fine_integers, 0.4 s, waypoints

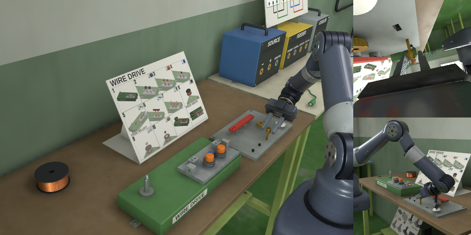R 391 -254 61, -2 87 -50, -100 -2 0, 32. Base. Camera -40 824 719, 55 -67 -49, -76 -65 4
39091,-25386,6077,-16032,15720,9266,3183,0,0,0

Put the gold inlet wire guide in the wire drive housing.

39102,-25387,6091,-16033,15718,9259,0,6,11,0
